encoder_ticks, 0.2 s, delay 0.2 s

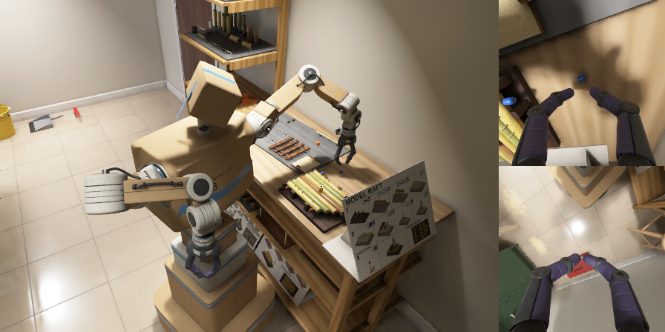R joints 144 35 -121 122 -75 36 125, 322 -279 172, -3 -7 -100, 71 70 -7, 3, tips 0 -10 146, 0 10 146. L joints -4 119 -24 91 -53 31 -16, 276 622 67, 8 -6 -100, 40 91 -2, 24, tips 0 20 146, 0 -20 147. Torso joints 406. Base. Camera 816 -631 1010, -54 59 -60, 74 68 1
3688,2450,673,3438,1199,2459,3467,3,0,-10,146,0,10,146,2005,3398,1778,3083,1450,2396,1861,24,0,20,146,0,-20,147,406,0,0,2048

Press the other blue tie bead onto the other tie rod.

3688,2449,672,3438,1199,2459,3467,3,0,-10,146,0,10,146,2013,3407,1705,3029,1538,2515,1554,24,0,20,146,0,-20,147,406,0,0,2048
